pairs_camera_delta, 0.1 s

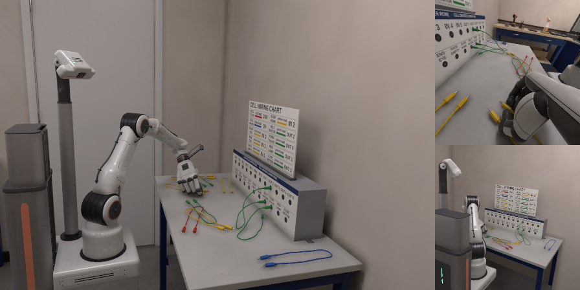R -84 256 1620, 39 90 20, 5 20 -98, 2, tips 25 49 154, 26 84 156, 9 62 105, -14 57 94, -30 55 85. Base. Camera 573, 4 -98 -20

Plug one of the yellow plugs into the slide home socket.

position x=+0 y=+1 z=+0 rotation rx=-0.1 ry=+0.0 rz=+0.1 grip=-2 thumb thumb_x=+0 thumb_y=+1 thumb_z=+0 index index_x=+0 index_y=-3 index_z=+0 middle middle_x=+0 middle_y=+0 middle_z=+0 ring ring_x=+0 ring_y=+0 ring_z=+0 little little_x=+0 little_y=+1 little_z=-1
